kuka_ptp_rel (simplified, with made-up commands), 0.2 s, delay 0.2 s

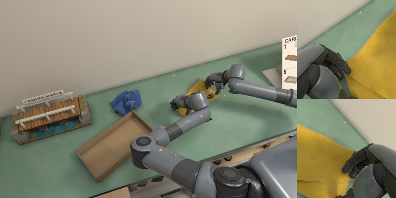R joints 38 43 -45 101 34 -67 42, 640 -131 30, -1 0 -100, 98 22 -1, 46, tips 17 16 124, 26 78 125, 6 78 124, -15 78 121. L joints 64 50 -81 111 33 -78 97, 585 80 30, 0 1 -100, -98 -22 0, 46, tips 17 -16 124, 26 -78 125, 6 -78 125, -15 -78 121. Torso joints 654. Camera -50 464 1027, 60 -19 -77, -38 -92 -7

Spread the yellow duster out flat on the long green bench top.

R: PTP_REL {A1 -0.10, A2 0.00, A3 -0.02, A4 -0.15, A5 -0.03, A6 0.20, A7 -0.08}
L: PTP_REL {A1 -0.08, A2 -0.12, A3 -0.07, A4 -0.17, A5 -0.12, A6 0.10, A7 0.03}
L: GRIP(45.4)
